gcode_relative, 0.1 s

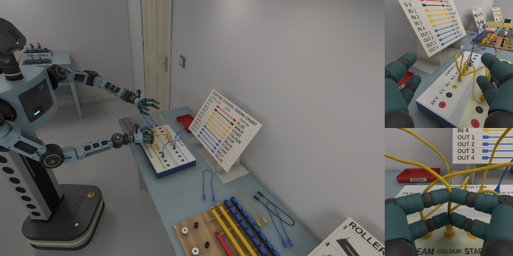R 652 111 108, 87 49 -7, 49 -87 0, 0, tips 19 -5 108, 19 6 109, -19 7 109, -19 -6 109. L 618 255 198, 86 -50 -7, -51 -86 0, 84, tips 19 50 131, 19 -50 131, -19 -50 131, -19 50 131. Base. Camera 805 -862 862, 6 81 -58, 100 -1 9

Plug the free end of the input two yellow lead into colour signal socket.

T1 G91 G1 X0.8 Y-0.1 Z3.9 A0.0 B0.0 C0.0 S0.6
T2 G91 G1 X0.3 Y0.0 Z-0.1 A0.0 B0.0 C0.0 S84.1
